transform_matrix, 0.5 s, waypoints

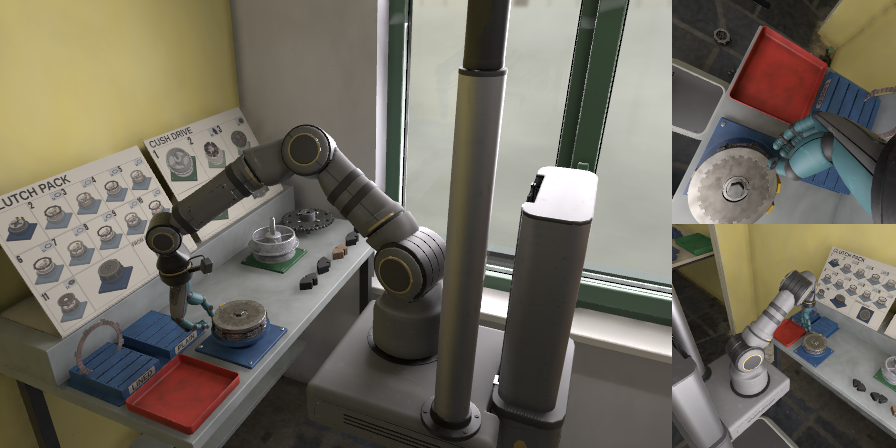R 475 62 98, -26 -64 -73, 28 67 -69, 11, tips 13 28 104, 20 52 105, 5 52 105. Base. Camera -181 780 744, 40 -81 -42, -90 -43 -2
matrix: -0.924 0.279 -0.261 0.475 0.382 0.670 -0.636 0.062 -0.003 -0.688 -0.726 0.098; gripper: 0.011; thumb: 0.013 0.028 0.104; index: 0.020 0.052 0.105; middle: 0.005 0.052 0.105
base: 0.000 0.000 0.000

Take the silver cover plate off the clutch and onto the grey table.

matrix: -0.924 0.279 -0.261 0.473 0.382 0.671 -0.636 0.056 -0.003 -0.687 -0.727 0.086; gripper: 0.015; thumb: 0.012 0.026 0.104; index: 0.020 0.053 0.105; middle: 0.005 0.053 0.105
